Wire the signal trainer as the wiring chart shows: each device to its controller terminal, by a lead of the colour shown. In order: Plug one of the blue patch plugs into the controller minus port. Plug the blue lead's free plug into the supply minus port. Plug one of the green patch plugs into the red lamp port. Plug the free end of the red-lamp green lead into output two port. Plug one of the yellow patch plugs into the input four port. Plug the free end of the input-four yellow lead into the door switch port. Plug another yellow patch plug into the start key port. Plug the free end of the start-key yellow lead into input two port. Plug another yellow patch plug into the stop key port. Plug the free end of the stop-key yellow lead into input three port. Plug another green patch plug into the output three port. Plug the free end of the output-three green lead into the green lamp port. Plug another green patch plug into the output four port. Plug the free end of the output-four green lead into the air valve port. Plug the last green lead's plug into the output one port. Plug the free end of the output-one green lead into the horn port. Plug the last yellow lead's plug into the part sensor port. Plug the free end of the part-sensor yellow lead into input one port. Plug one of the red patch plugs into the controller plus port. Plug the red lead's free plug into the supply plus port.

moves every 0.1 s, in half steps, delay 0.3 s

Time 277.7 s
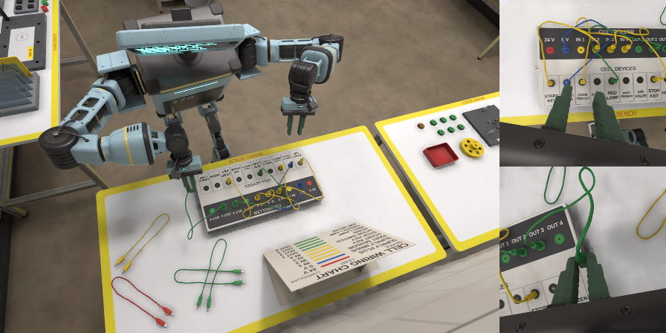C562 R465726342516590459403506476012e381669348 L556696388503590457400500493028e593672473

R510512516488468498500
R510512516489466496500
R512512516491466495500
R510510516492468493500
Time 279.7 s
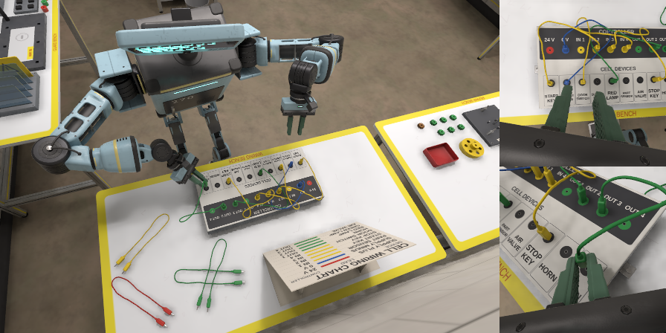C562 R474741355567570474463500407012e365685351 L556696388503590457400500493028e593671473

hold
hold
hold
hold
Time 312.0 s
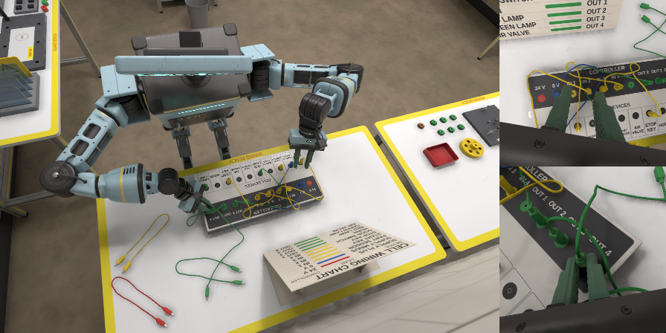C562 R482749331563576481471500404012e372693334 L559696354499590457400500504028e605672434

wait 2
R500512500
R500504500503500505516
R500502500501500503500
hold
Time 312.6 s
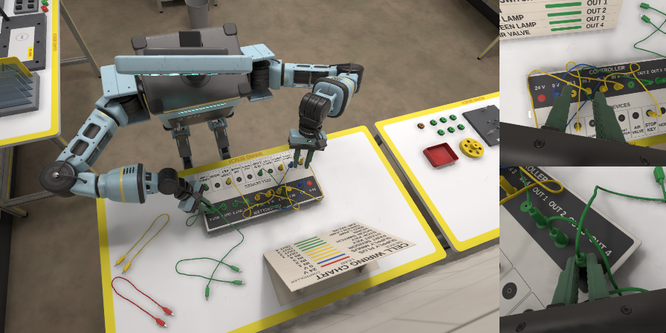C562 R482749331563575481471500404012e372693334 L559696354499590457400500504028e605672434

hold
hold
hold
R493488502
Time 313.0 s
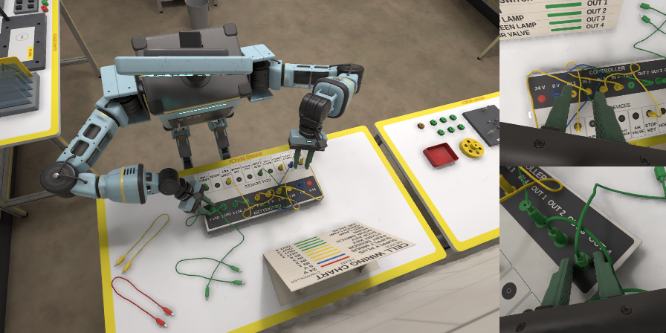C562 R482749331562576482471500404028e372693334 L559696353499590457400500504028e605672434

R484476503
R477462505
R475452507
R477438507e475458513
R482426505
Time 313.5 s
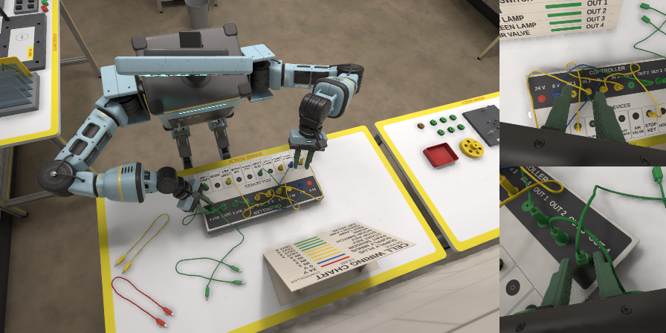C562 R480746332562576481471500404028e370691334 L559696353499590457400500504028e605672434

R491418501502502501500
R499418497504506501500
R501436492505516504500
R500458487507524504500
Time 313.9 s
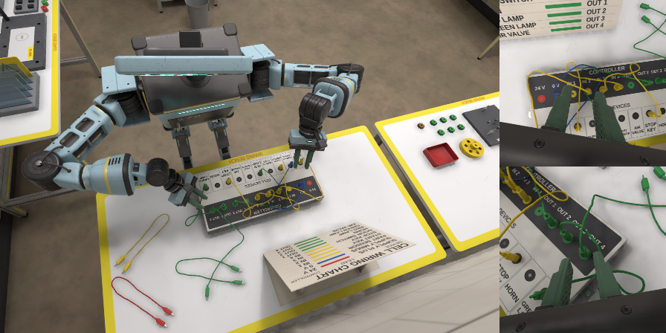C562 R475733333562576481471500404028e365683337 L559696353499590457400500504028e605672434

R499474485508528502500
R499482485510530503500e516476497
R499484485510530503500 Le500502500
R497486484509530505500
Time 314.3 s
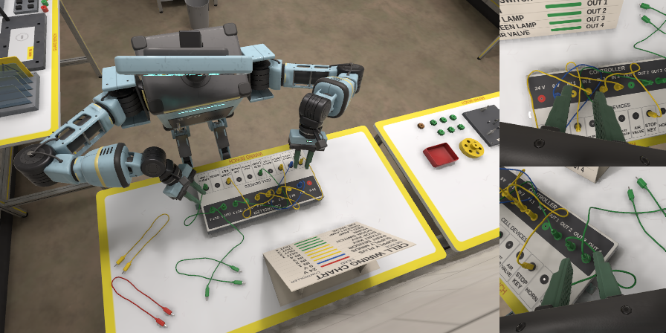C562 R475718331557578477458504409028e367674337 L559696353499590457400500503028e605672434

R497486484508528502500
R496496486510528503500
R499490485510528503500
R498490487509530505500
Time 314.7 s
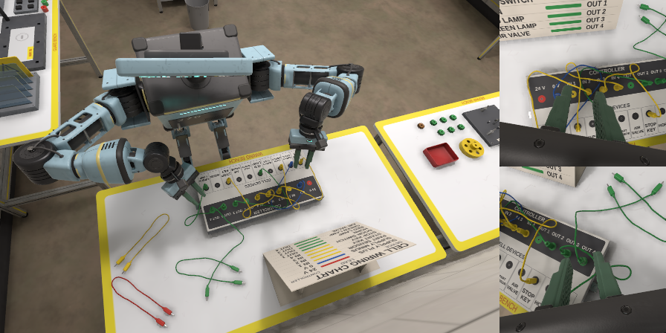C562 R474715328551581471441508420028e370669337 L559696353499590457400500504028e605672434

R496492486509530505500
R496492486509530505500
R496494486510528503500
R498494487510528503500
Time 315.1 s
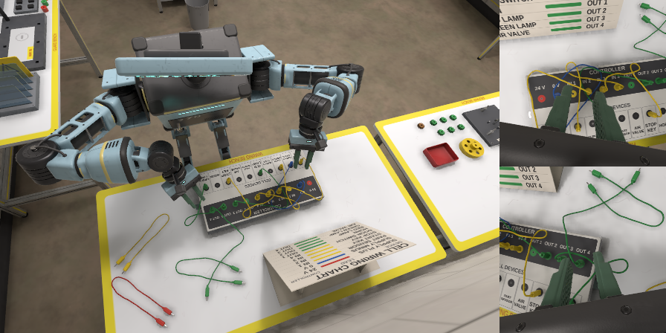C562 R473713325540585466423511437028e375666335 L559696353499590457400500503028e605672434

R498494487510530503500
R496492486509530505500
R495492488509528505500
R495494488510528503500
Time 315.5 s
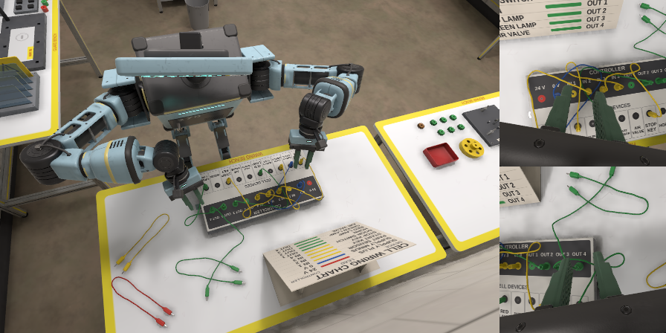C562 R473712322531588465412513454028e379664334 L559696353499590457400500504028e605672434

R497494489508530502500
R497492489507530504500
R497492489509528505500
R497494489510528503500
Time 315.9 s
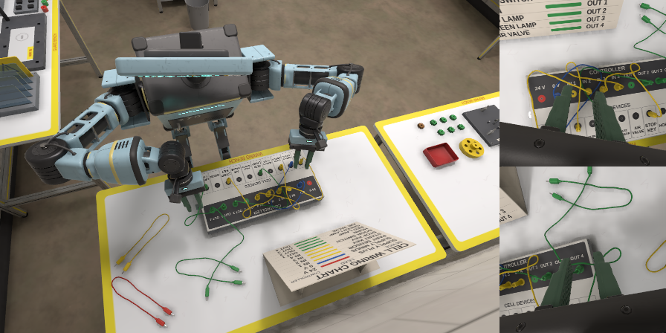C562 R472710319521591466404513476028e383662334 L559696353499590457400500504028e605672434

R498494487510530503500
R498494487508530502500
R497494489508530501500
R497494489508528501500e513490500
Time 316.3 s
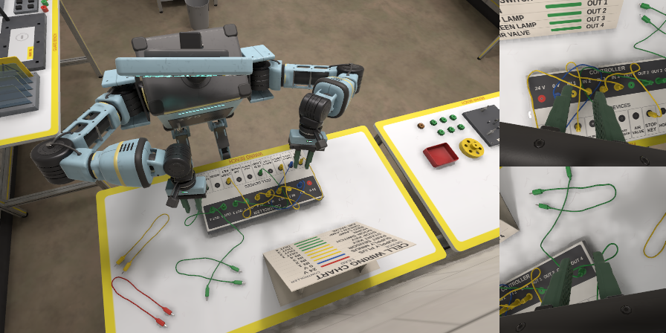C562 R471708316510594469401511501028e389660333 L559696353499590457400500504028e605672434

R500494487509528499500
R500496487509530499500
R499498489509530499500
R501496490507530498500
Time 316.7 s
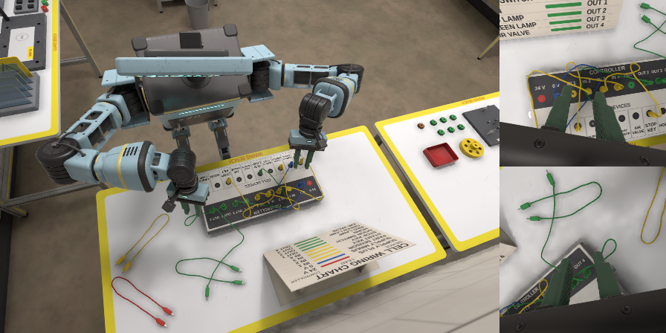C562 R471707314503596473403509521028e392659333 L559696353499590457400500504028e605672434

R501496490508530496500
R502498488506528496500
R502498488506528496500
R502498488506530494500
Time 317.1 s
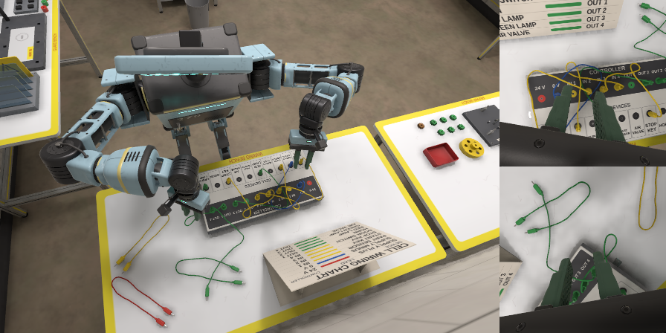C562 R471706312499598479410509544028e395658332 L559697353499590457400500503028e605671435

R504498489506530494500
R504498489506530494500
R504500489505528491500e499496502
R504500489503526490500
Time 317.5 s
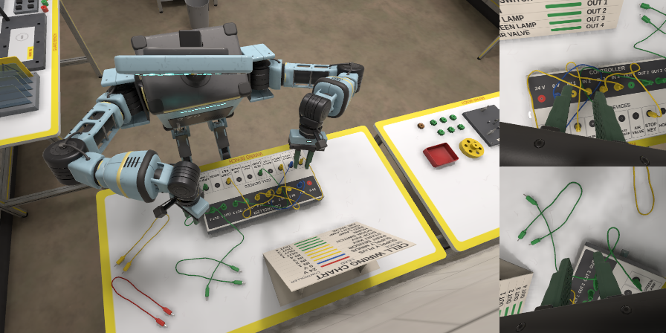C562 R471706309499599484425510565028e397659332 L559696353499590457400500504028e605671435

R502498492502518494500
hold
hold
hold
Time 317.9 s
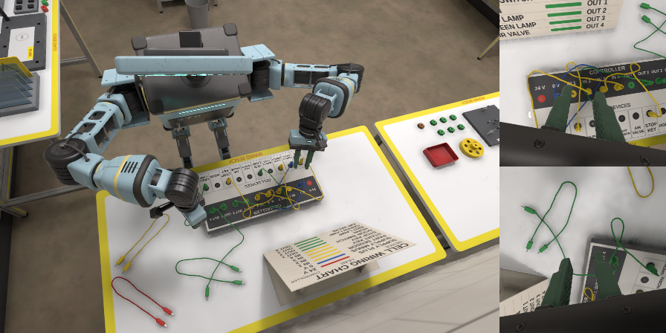C562 R472706307502599488439511578028e396659332 L559697353499590457400500504028e605672434

R501502496501512496500
R503502490502524492500
R506502487503528490500
R506502487504528489500
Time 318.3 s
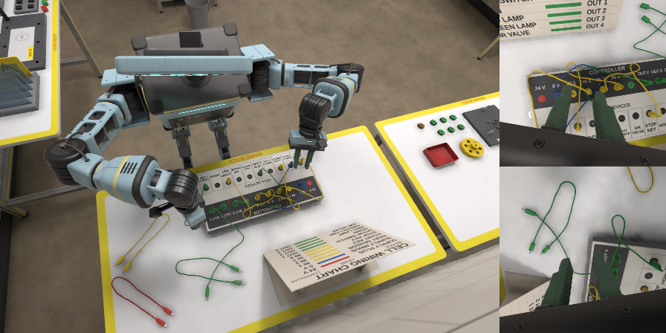C562 R472705306502599488442511581028e397659332 L559696353499590457400500504028e605672434

R506502487502528488500
R507502485502528488500
R507504485502528488500
R506504487502528488500
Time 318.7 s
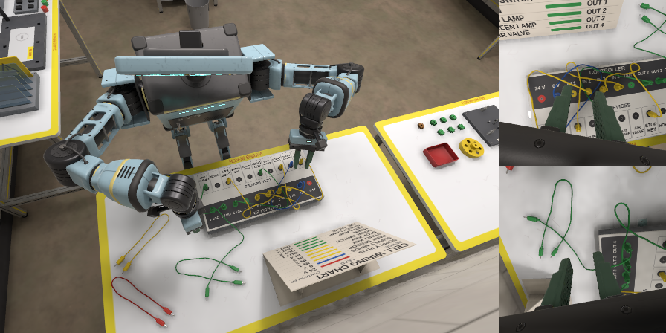C562 R473706304508599490461513591028e396660332 L559696353499590457400500504028e605672434

R506502487502528488500
R506502487502530488500
R506504487502530488500
R506504487501528490500
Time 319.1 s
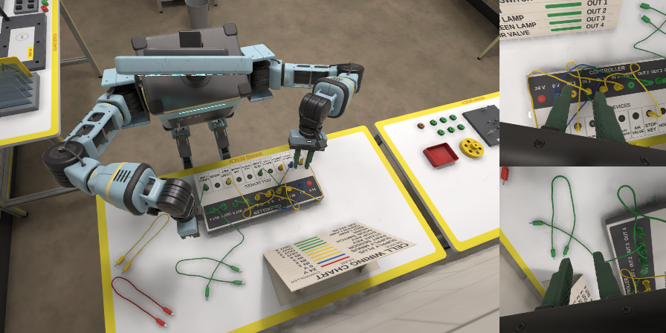C562 R475706301514598488483514598028e394661332 L559696353499590457400500504028e605672434

R507502485501528490500
R507502485502528488500
R507502485500528487500e491498501
R505504485500528487500
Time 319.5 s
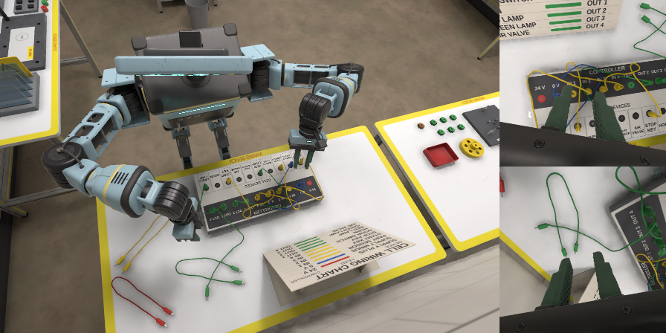C562 R476707298519597486506513599028e393662331 L559696353499590457400500504028e605672434

R505504485500528487500
R507508485501528490500
R507506485499528489500
R507508483497528489500
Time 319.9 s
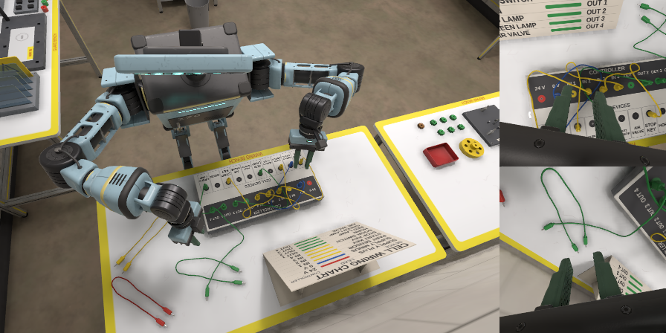C562 R477708294525595481528511595028e392662331 L559696353499590457400500504028e605671435

R505510483497528489500
R505512483497528489500
R505514483497528489500
R504516482495528488500
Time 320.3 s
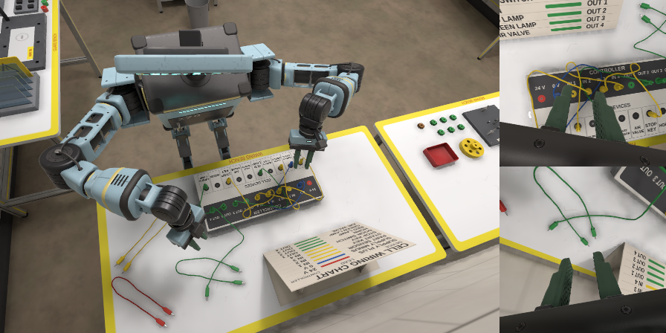C562 R479709291528593475549509587028e391664331 L559696353499590457400500504028e605671435

R504516480495528490500e502498501
R504518480493528489500
R507522479492528491500
R505526478492528491500
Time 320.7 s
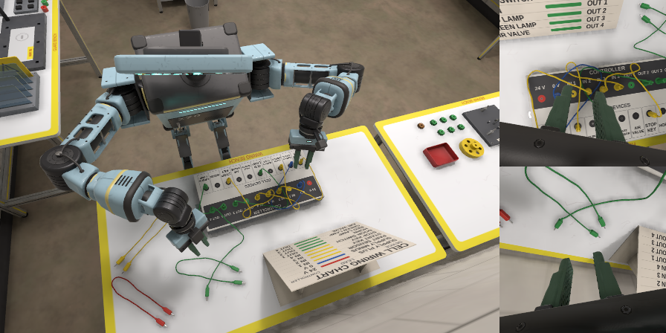C562 R480713286529589465569505572028e391665331 L559696353499590457400500504028e605671435

R505528477490528493500
R504532476487528494500
R504534476485528493500
R502536475485528493500
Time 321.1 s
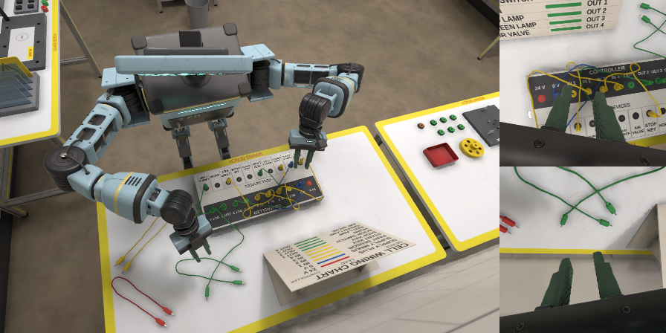C562 R481719282526584453583505555028e393667330 L559696353499590457400500504028e605671435

R502536475487528494500
R502536475487528496500
R502536475485526495500
R504536476485526493500e533518496
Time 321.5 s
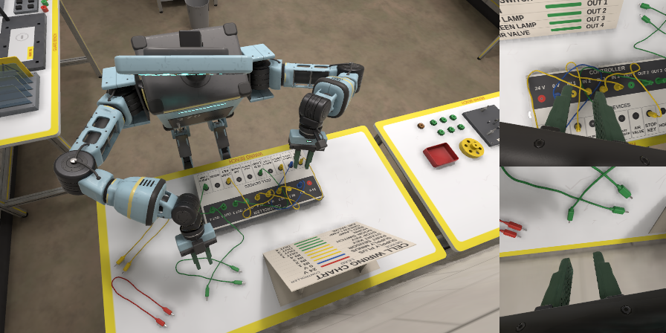C562 R481725277520579442592505539028e396669329 L559696353499590457400500504028e605671435

R501536477487528494500
R501536477487528496500
R501538477485526495500
R502544480485526495500
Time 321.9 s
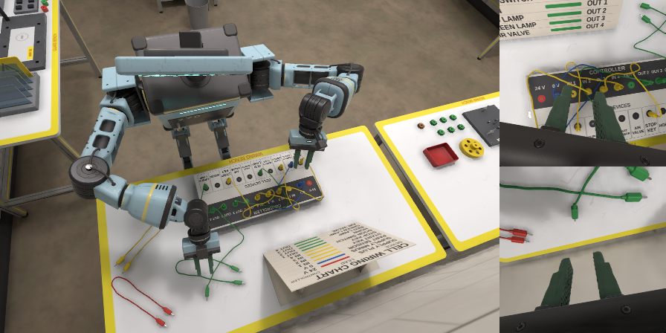C562 R482735271508571430599504516028e405675328 L559697353499590457400500504028e605672434

R501548484489522496500
R500550487492516498500
R500548494496510499500
R501542498
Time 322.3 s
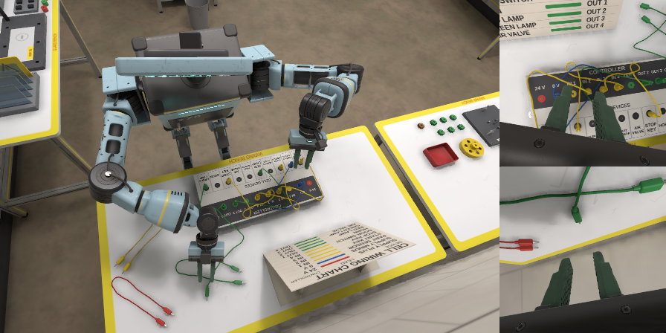C562 R482742267498564423600501498028e412681327 L559696353499590457400500504028e605672434

R500530500
R500522500
hold
hold
